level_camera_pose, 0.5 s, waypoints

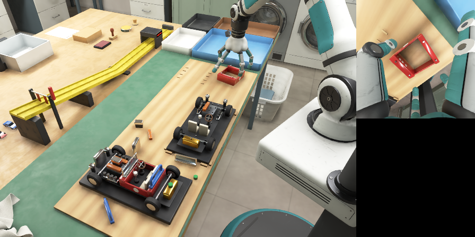R 258 650 1143, 0 100 0, 79 0 -61, 130, tips 0 -73 147, 113 -37 129, 43 59 147, -43 59 147, -112 -37 129. Base. Camera 730, 0 65 76, 100 0 0
R564662536500600500579500439130t500500500i500500500m500500500r500500500l500500500 B500500500

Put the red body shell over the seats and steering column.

R564665536500600500579500439123t500506500m498497500r502498500l501501501
